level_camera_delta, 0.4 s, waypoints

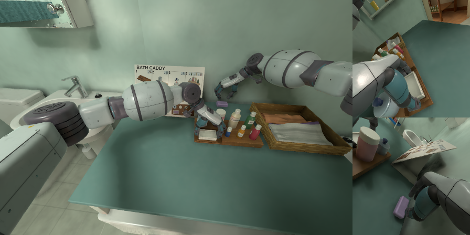R 319 450 724, 2 98 19, -99 0 11, 36, tips 21 30 153, 30 86 154, 5 86 155. L 163 491 432, 0 100 0, -99 0 12, 86, tips 21 -4 153, 30 -110 155, 6 -110 155. Base. Head -6 41. Camera 527, 0 66 75, 100 0 0

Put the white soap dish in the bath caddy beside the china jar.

R500500500500500500499t500500500i500500500m500500499 L499505500500500500485t500489500i500506500m500504499 B500500500
